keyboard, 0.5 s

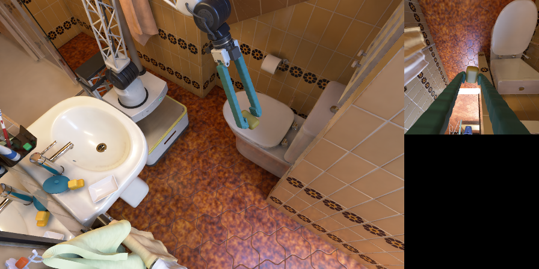R 163 789 513, 36 86 -36, 72 -1 69, 52. Camera 952, -3 88 48, 100 3 0

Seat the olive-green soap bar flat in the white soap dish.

> a89 s30 e18 x12
